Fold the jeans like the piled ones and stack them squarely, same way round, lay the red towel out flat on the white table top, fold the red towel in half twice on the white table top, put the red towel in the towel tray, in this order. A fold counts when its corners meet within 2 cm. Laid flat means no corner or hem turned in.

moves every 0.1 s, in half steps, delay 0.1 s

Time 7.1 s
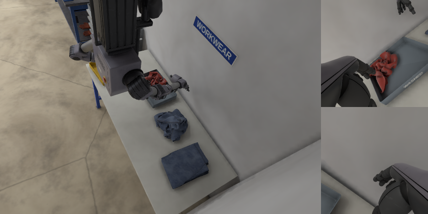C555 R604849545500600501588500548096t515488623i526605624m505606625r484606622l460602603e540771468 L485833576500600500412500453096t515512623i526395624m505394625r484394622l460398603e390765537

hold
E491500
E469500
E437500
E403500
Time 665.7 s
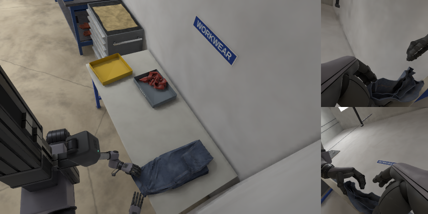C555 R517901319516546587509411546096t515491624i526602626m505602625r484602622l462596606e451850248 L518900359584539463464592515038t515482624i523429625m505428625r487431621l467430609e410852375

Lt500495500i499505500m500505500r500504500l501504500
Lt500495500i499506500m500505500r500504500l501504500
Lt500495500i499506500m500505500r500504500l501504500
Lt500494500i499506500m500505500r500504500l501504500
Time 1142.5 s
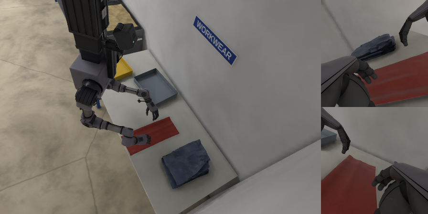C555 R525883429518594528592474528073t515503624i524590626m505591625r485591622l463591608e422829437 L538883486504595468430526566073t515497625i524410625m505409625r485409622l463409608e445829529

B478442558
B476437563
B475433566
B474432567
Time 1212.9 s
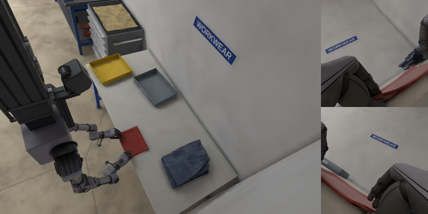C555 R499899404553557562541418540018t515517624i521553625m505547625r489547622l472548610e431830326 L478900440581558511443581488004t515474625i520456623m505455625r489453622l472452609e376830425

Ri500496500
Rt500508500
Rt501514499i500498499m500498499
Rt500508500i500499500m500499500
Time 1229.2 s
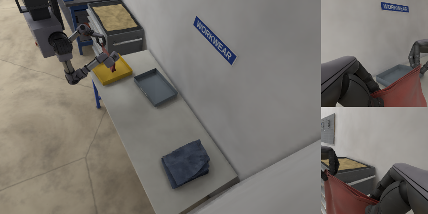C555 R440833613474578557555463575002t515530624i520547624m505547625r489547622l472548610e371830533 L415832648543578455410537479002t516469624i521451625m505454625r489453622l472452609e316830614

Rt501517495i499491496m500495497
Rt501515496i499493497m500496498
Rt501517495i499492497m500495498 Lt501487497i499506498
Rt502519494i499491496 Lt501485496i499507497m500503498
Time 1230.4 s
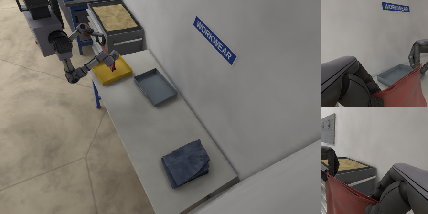C555 R440833615474578557555463575002t515530624i520547624m505547625r489547622l472548610e370830535 L415832650543578455410537479001t516469625i520452625m505453625r489453622l472452609e316830617

Rt501512497 Lt500489497
hold
Lt500490497
hold
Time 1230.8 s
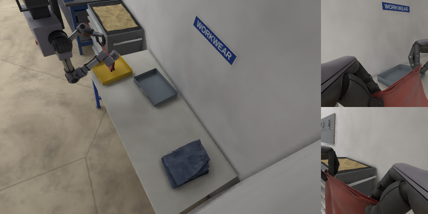C555 R440833615474578557555463575002t515530624i520547624m505547625r489547622l472548610e370830536 L415833650543578455410537479001t516470624i520452625m505453625r489453622l472452609e316830617

hold
hold
hold
hold
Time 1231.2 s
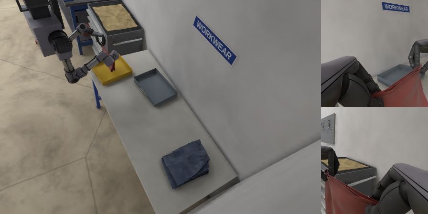C555 R440833615474578557555463575002t515530624i520547624m505547625r489547622l472548610e370830536 L415833650543578455410537479002t516470624i520452625m505454625r489453622l472452609e316830617

hold
hold
hold
hold
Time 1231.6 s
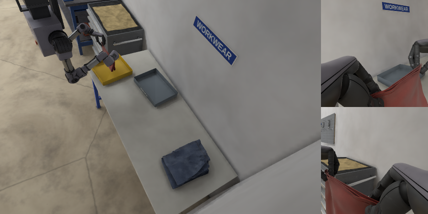C555 R440833615474578557555463575002t515530624i520547624m505547625r489547622l472548610e370830536 L415833650543578455410537479002t516470624i520452625m505454625r489453622l472452609e316830617

hold
hold
hold
hold
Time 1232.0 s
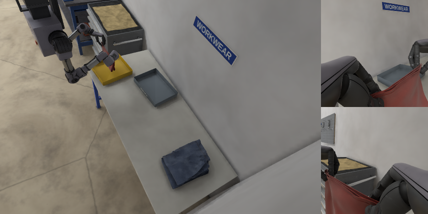C555 R440833615474578557555463575002t515530624i520547624m505547625r489547622l472548610e370830536 L415833650543578455410537479002t516470624i520452625m505454625r489453622l472452609e316830617

hold
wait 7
R516502511 L515502513
R533506523 L530504523
R543506530 L540504530t500489497m500503499
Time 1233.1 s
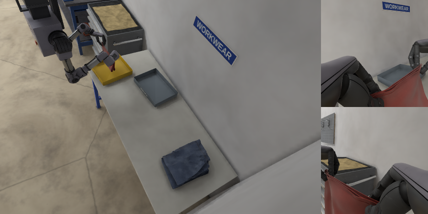C555 R442833617474578557555463575002t515530624i520547624m505547625r489547622l472548610e371830536 L417833652543578455410537479002t516470624i520452625m505454625r489453622l472452609e316830617

R539508525501498498500t501514496i499494497m500496498 L537506528500498500500t501486496i499508497m500504498
R537512524t501516496i499492497 L535510527t501484495i499509496
R536512525t502518495m500495498 L536512525t501482495i499510496m500504498
R537514528t502520494i499490496 L537514528503500500500t501480493i499511495m500505497
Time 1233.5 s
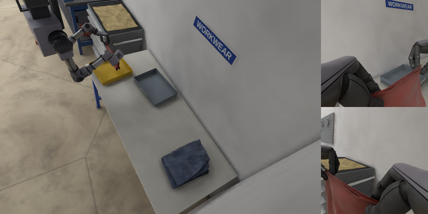C555 R450835622474578557554463575002t515530624i520547625m505547625r489547622l472548610e380829540 L425835657543578455410537478001t516469624i520452625m505454625r489453622l472452609e323829623

R536516525t502522493i499488495m500494497 L535516527t502479493i499513495
R536516525498502499500t502522492m500493496 L535516527m500506497
R536516525 L533516526
R533518526500502497500t502522492 L532518527503498500500
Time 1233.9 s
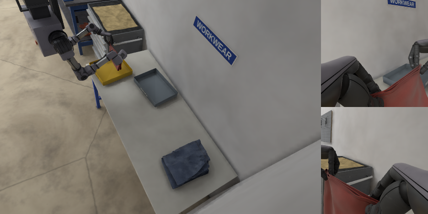C555 R458838628475578557554463575001t515531624i520548625m505547625r489547622l472548610e387828544 L433838663543578456410538479001t516469624i520453624m505453625r489453622l472452609e329828628

R533520523 L533520526
R531522522500502497500 L533522523502496501500
R533524523 L532524525502496501500
R530524523498504499500 L530524523
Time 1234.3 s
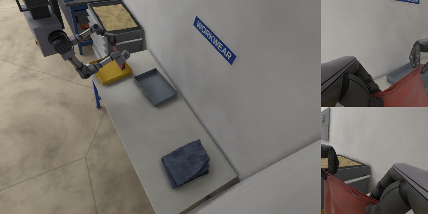C555 R465843633476579557555462575001t515531624i520548625m505547625r489547622l472548610e393825547 L440843668544579457410537477001t516469624i520453624m505454625r489453622l472452609e335826633

R530526523498504499500 L530526523503498500500
R527530521500502497500 L527530521
R526534516501502496500 L522534518503498500500
R522538513 L520538517504498498500
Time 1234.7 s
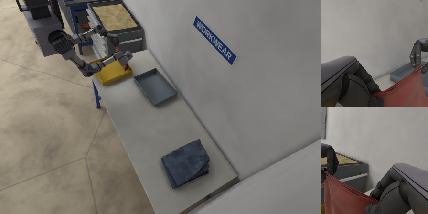C555 R471850638478579557555462574001t515531624i520548625m505547625r489547622l472548610e399823552 L446850673544580459410538477001t516469624i520453624m505454625r489453622l472452609e341823637

R516538511500502497500 L518538513504498498500
R507540505498502496500 L507540505506498499500
R493542495498502496500 L495542494504496501500
R479538485498504496500t502519494i499489496m500494497 L480538483504496501500t501482494i499510496m500505497
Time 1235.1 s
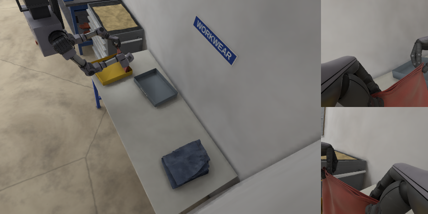C555 R473858639481580557555461574001t515531624i520548625m505547625r489547622l472548610e400822553 L448858674546581462411539477001t516469624i520453624m505454625r489453622l472452609e342822638

R471532479498506496500t501513496i499493497m500496498 L472532478504494501500t501488496i499507497m500503498
R466526476499504494500t501510497i499494497 L467526477504496501500t500490497i500505498
R467526474501502496500m500496498 L467526477503498500500
R470526477501502496500 L470526477504498498500
